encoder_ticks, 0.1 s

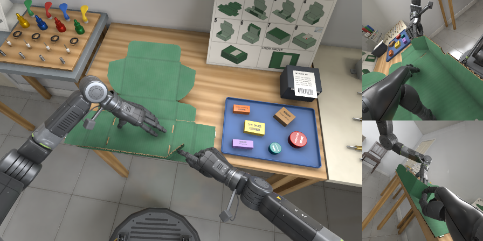R joints 1 70 -39 119 2 11 44, 354 -175 808, 38 50 -78, 47 62 63, 0, tips 33 78 95, 29 108 122, 5 40 64, -10 37 59, -22 38 54. L joints 50 18 -46 82 74 -86 -54, 463 36 809, -3 5 -100, 15 99 5, 96, tips 13 16 122, 21 -122 117, 5 -151 105, -16 -122 115, -32 -111 98. Torso joints 271. Base. Camera 134 -151 1528, 46 3 -89, 4 -100 -1
2057,2840,1601,3401,2074,2179,2547,0,33,78,95,29,108,122,5,40,64,-10,37,59,-22,38,54,2622,2257,1519,2980,2890,1065,1437,96,13,16,122,21,-122,117,5,-151,105,-16,-122,115,-32,-111,98,271,0,0,2048

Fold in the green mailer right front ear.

2160,2833,1514,3370,2045,2206,2592,0,33,78,95,28,111,121,6,41,64,-10,37,60,-22,38,54,2620,2256,1515,2974,2885,1065,1439,96,15,12,123,19,-116,119,4,-151,105,-16,-119,117,-32,-112,98,271,0,0,2048
